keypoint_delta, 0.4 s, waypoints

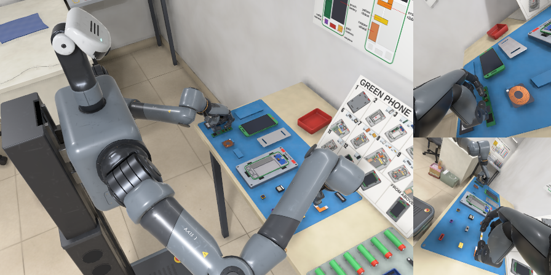R 203 871 648, 0 100 1, -27 -1 96, 9, tips 17 28 107, 25 64 109, 6 44 75, -13 40 67. L -44 963 1060, 0 100 0, -80 0 -59, 1, tips 17 -34 108, 25 -59 109, 6 -44 75, -13 -40 66. Base. Camera 981, -7 69 72, 99 11 0

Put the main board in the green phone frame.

R500500500501500496498500504t500500500i500500500m500500500r500500500 L499510499504501503497501497t500500499i500501500m500500500r500500499 B500500500
